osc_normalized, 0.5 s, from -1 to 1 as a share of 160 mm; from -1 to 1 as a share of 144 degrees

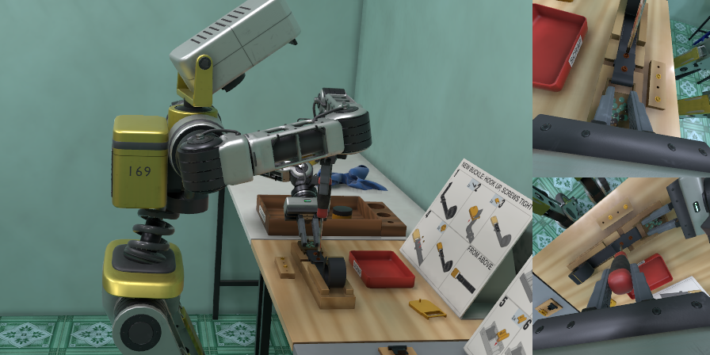R 369 126 1023, 0 0 -100, 34 94 0, 28. L 367 219 853, 1 -77 -64, -100 -1 0, 22. Base. Camera -74 -1634 1528, 16 95 -26, 99 -15 6

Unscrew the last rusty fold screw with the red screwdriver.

[0.000, 0.001, -0.052, 0.002, -0.003, 0.253, 0.67, 0.000, 0.000, 0.000, 0.000, 0.000, 0.000, 0.60, 0.000, 0.000, 0.000]
